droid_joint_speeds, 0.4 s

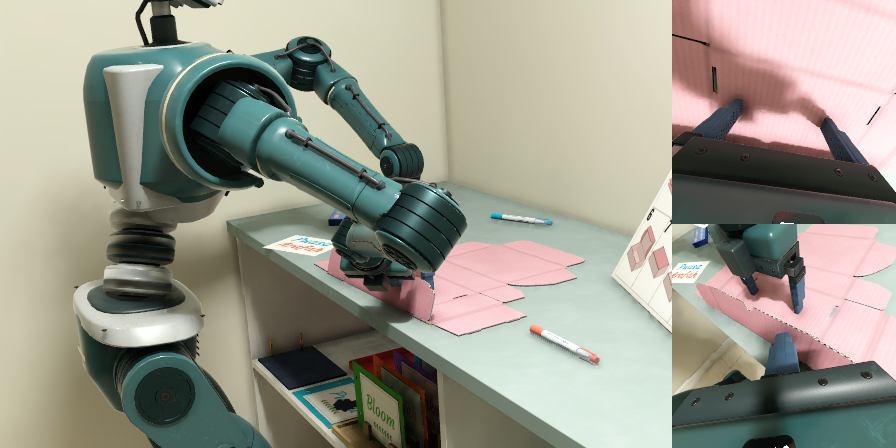R joints 50 61 -98 137 -5 -40 65, 342 -83 853, 57 58 -58, 72 -69 0, 0. L joints 96 8 -125 92 96 -56 84, 420 16 815, 0 0 -100, 7 -100 0, 110. Torso joints 392. Base. Camera -323 -1408 1338, 38 89 -25, 91 -41 -8

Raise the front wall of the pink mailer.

[0.19, -0.17, 0.00, -0.12, 0.42, -0.18, -0.11, 1.00, 0.00, 0.01, 0.00, 0.01, -0.01, 0.01, 0.01, 0.00, 0.000, 0.000, 0.000, 0.000]
